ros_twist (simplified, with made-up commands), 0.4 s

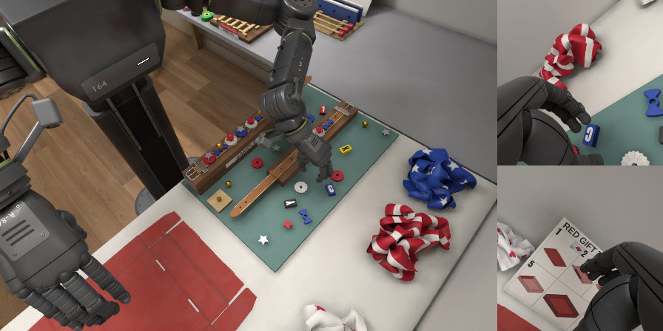R 572 -221 401, 0 0 -100, 100 0 0, 81, tips 13 -10 103, 18 89 104, 3 89 105, -11 90 102, -24 88 86. L 549 197 94, 0 0 -100, -97 -23 0, 30, tips 12 -18 104, 20 -61 106, 6 -61 106, -8 -34 55, -18 -33 50. Base. Camera 772 -135 723, -46 31 -83, 67 74 -9

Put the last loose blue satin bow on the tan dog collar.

right_twist: {linear: {x: 0.000, y: 0.000, z: 0.000}, angular: {x: 0.00, y: 0.00, z: 0.00}}
right_gripper: {position: 0.081}
right_thumb: {thumb_x: 0.000, thumb_y: 0.000, thumb_z: 0.000}
right_index: {index_x: 0.000, index_y: 0.000, index_z: 0.000}
right_middle: {middle_x: 0.000, middle_y: 0.000, middle_z: 0.000}
right_ring: {ring_x: 0.000, ring_y: 0.000, ring_z: 0.000}
right_little: {little_x: 0.000, little_y: 0.000, little_z: 0.000}
left_twist: {linear: {x: 0.033, y: -0.052, z: -0.005}, angular: {x: 0.01, y: 0.00, z: 0.73}}
left_gripper: {position: 0.030}
left_thumb: {thumb_x: 0.000, thumb_y: 0.000, thumb_z: 0.000}
left_index: {index_x: 0.000, index_y: 0.000, index_z: 0.000}
left_middle: {middle_x: 0.000, middle_y: 0.000, middle_z: 0.000}
left_ring: {ring_x: 0.000, ring_y: 0.000, ring_z: 0.000}
left_little: {little_x: 0.000, little_y: 0.000, little_z: 0.000}
cmd_vel: {linear: {x: 0.000, y: 0.000}, angular: {z: 0.000}}
